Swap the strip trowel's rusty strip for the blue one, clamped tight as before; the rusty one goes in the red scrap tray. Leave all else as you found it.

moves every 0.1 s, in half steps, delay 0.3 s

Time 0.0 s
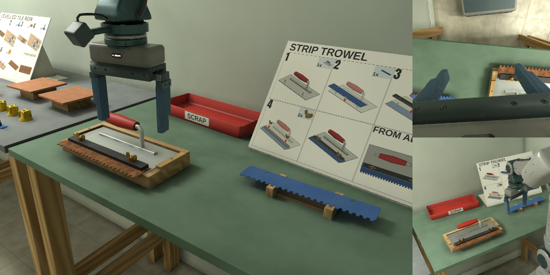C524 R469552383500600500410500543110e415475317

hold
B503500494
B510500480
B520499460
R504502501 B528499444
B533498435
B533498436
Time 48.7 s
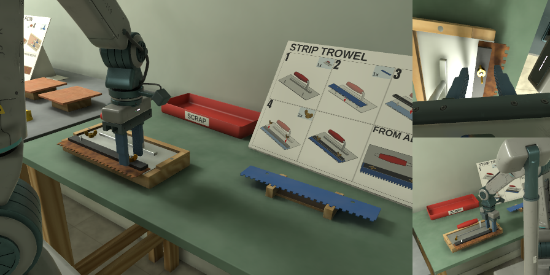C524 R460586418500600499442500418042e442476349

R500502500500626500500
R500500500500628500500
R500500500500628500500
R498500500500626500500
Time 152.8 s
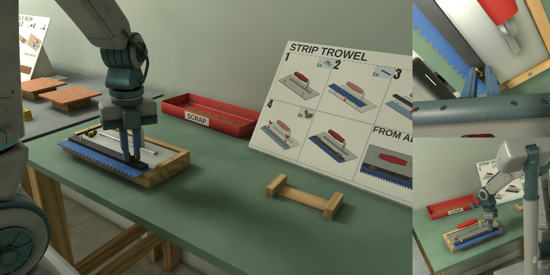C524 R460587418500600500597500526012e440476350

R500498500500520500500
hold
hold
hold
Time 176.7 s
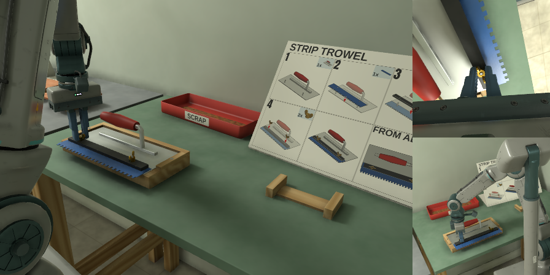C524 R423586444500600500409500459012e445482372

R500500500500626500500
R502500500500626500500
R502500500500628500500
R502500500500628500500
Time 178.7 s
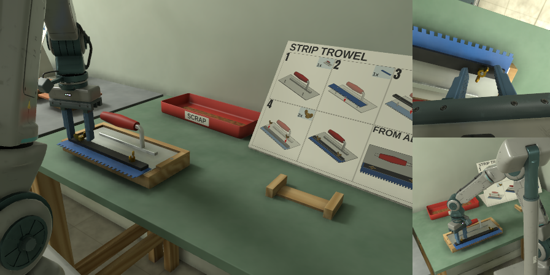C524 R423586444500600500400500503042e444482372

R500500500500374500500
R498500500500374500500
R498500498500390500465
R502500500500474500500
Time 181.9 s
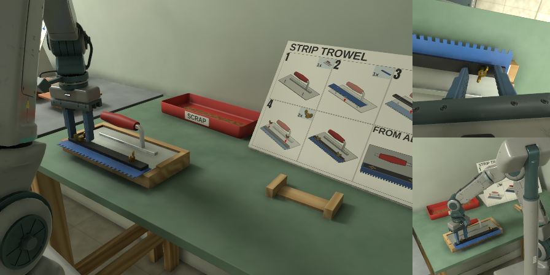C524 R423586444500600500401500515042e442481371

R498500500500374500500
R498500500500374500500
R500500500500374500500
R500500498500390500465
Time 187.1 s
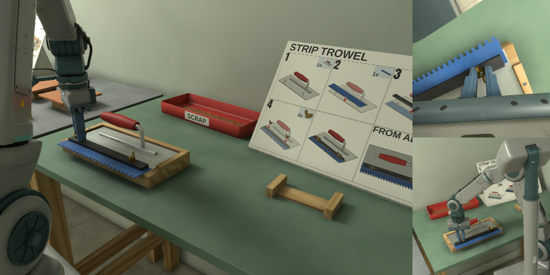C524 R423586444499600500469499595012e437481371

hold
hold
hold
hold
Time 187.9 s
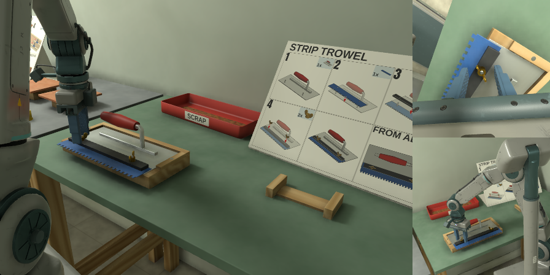C524 R424586444500600500503500600042e436481371

R500500500500492500500
R500500500500450500500
R500500500500404500500
R500502500500380502500e524502505
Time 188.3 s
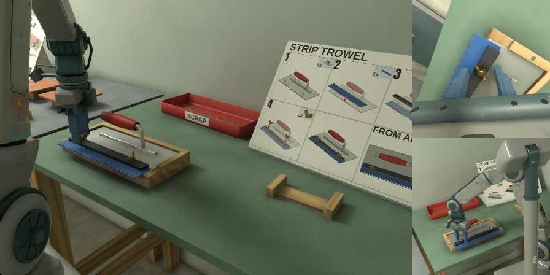C524 R423586444500600500501500600042e436481371

R500502500500376502500
R502500500500374500500
R500500500500372500500
R500500500500374500500
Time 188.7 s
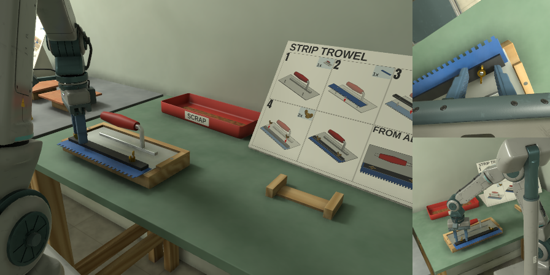C524 R423586444499600500432500573042e440481371

R500500500500374500500
R500498500500374500500
R500500500500374500500
R500500500500374500500e534508505
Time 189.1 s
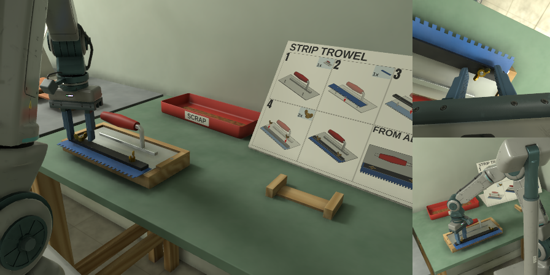C524 R423586444500600500400500492042e444482372

R500500498500374500500
R502500500500374500500
R500500502500390500465
R500500502500472500500
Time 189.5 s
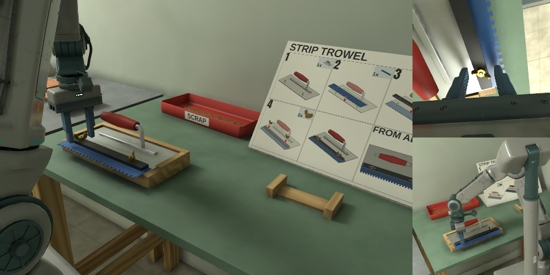C524 R423586444500600500444500417042e450483373

R500500500500564500500
R500500498500616500500
R500500498500628500500
R500500498500628500500
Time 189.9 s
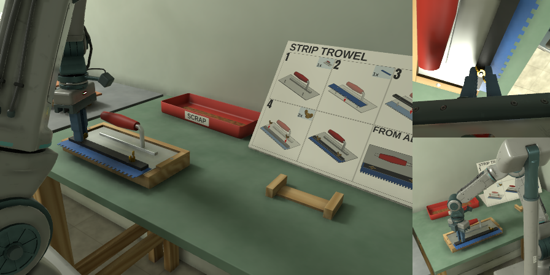C524 R423586444500600499465499406012e452484374

R500498498500628500500
R500500498500626500500
R500500498500626500500
R500500498498626500500
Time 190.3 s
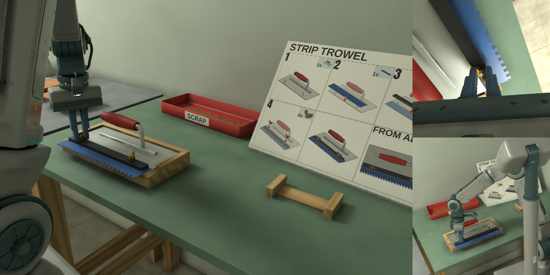C524 R423586444499600500405499470012e445482372

R500500498498626500500
R500500498500626500500
R500500498500628500500
R500500498498628500500
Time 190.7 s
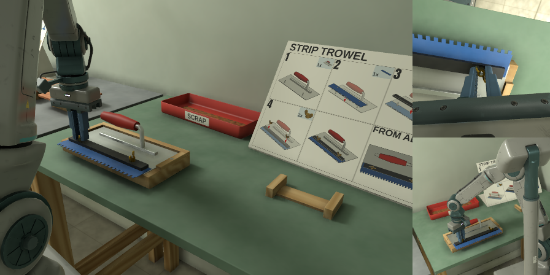C524 R423586444499600500417499555012e440481371

R500500498498618500530
R500500498500576500500
R500500498500530500500
hold
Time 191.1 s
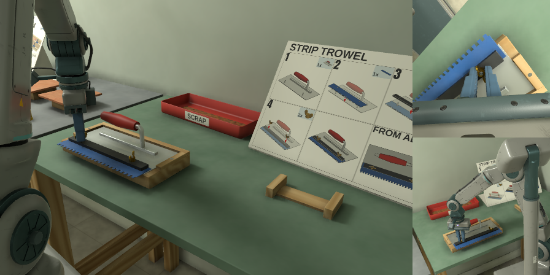C524 R423586444500600500490500599018e436481371

hold
R500498500500500500500
hold
hold
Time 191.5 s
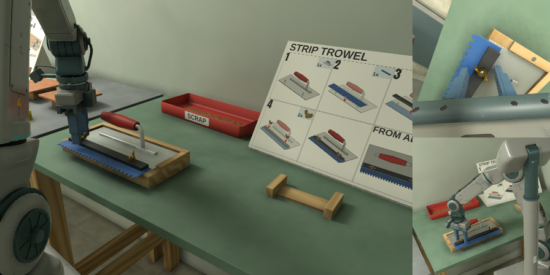C524 R423586444500600500503500600042e436481371

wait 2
R500500500500492500500
R500500500500452500500
R500500500500406500500e518502504
R500500500500380500500e524502505
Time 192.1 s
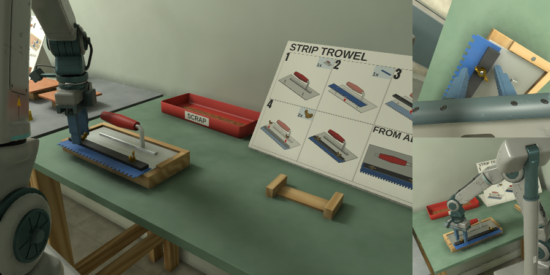C524 R423586444500600500503500600042e436481371

R500500500500374500500
R500500500500372500500
R500500500500374500500
R500500500500374500500
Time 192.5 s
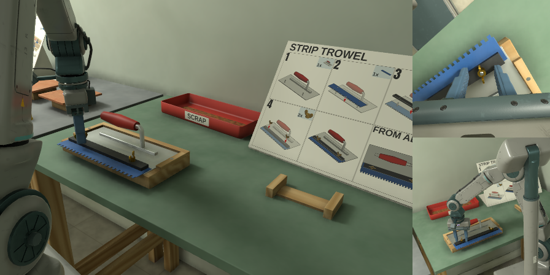C524 R423586444500600500441500581042e440481371

R500502500500374500500
R500500500500374500500
R502500500500374500500
R500498500500374500500
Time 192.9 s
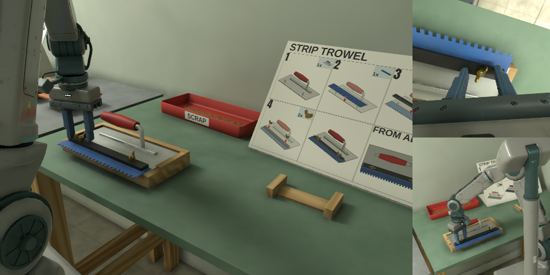C524 R423586444500600500400500504042e444482372

R502500500500374500500e536508505
R502500500500374500500
R502500500500390500465
R500500500500472500500
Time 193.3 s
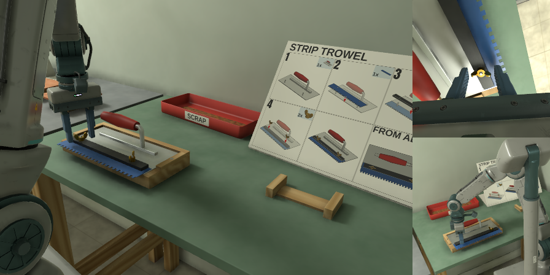C524 R423586444500600500434500425042e449483373

R500500498500564500500
R500500498500616500500
R500500498500628500500
R500500498500628500500
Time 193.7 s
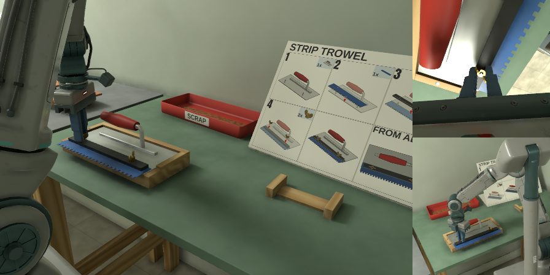C524 R424586444500600500474500403012e451483373

R500500498500628500500
R500500498500626500500
R500500498500626500500
R500500500500626500500
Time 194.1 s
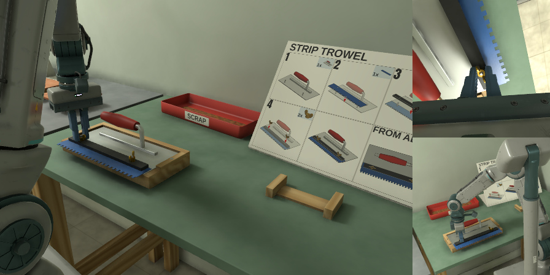C524 R423586444500600500409500459012e445482372

R500500500500624500500
R500500500500608500500
R500500498500590500500
R500500498500578500500
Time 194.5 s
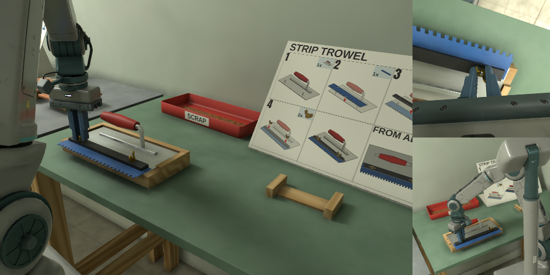C524 R423586444500600500411500546012e440481371

R500500498498576500500
R502500498498576500500
R502500498500576500500
R502500498500576500500
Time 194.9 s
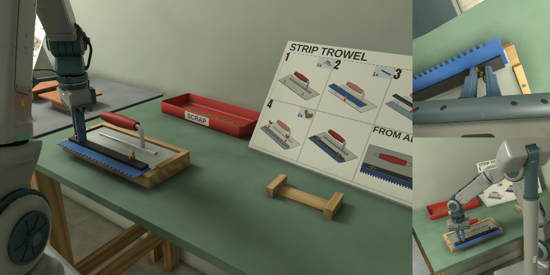C524 R423586444500600500456499590012e437481371

R502500498500574500500
R502500498498558500500
R500500500500488500500
hold
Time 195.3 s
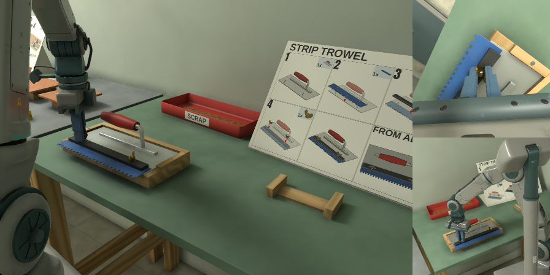C524 R423586444500600501508499600012e435480371

hold
hold
hold
R500500500500500500522
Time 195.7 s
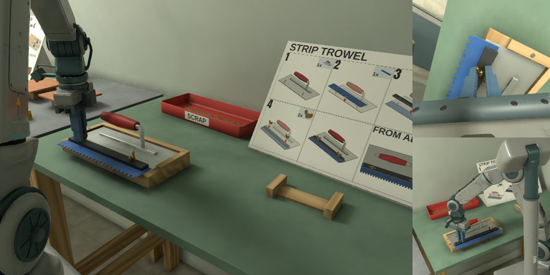C524 R423586444500600501509499600012e436480371

hold
hold
hold
hold
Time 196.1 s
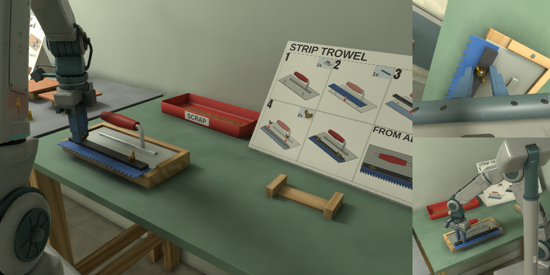C524 R423586444500600501509499600034e436481371

hold
R500478498
R499454496500498500512
R496426481500494500500
R491410464500488500534
R482404435500482500500
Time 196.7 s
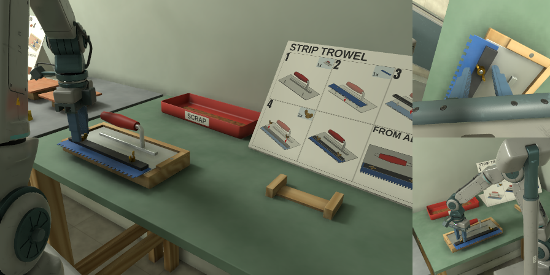C524 R423582444500600501509499600040e435480368

R476410416500476500526
R475418411498472500500
R480424418498472500511
R486442438498478500500
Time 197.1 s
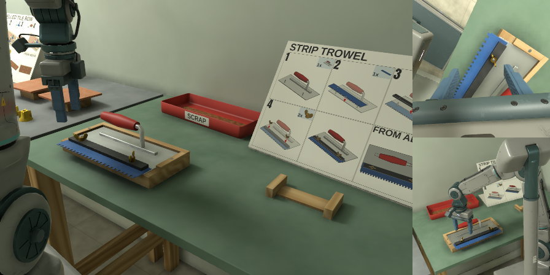C524 R420564432500600501497499600099e432475350

R492460458500486500500
R496482479
R500494492498498500500
hold
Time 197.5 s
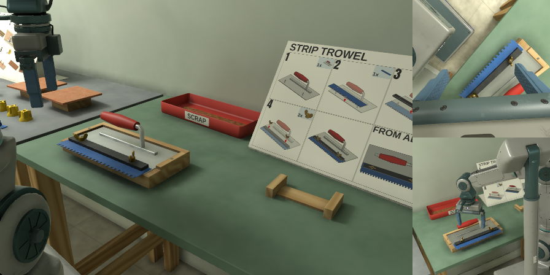C524 R417551419500600501481499598110e429474333

hold
hold
hold
hold
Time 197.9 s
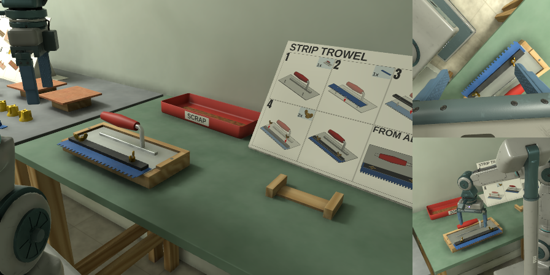C524 R417550418500600500480500598110e429474332

hold
hold
hold
hold
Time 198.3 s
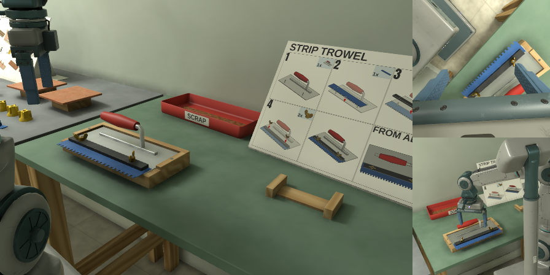C524 R417550418500600500480500598110e429474333

hold
hold
hold
hold
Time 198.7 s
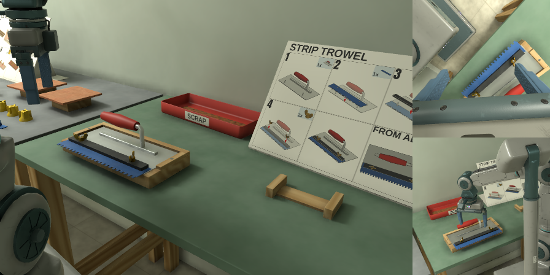C524 R417550418500600500480500598110e429474333

done
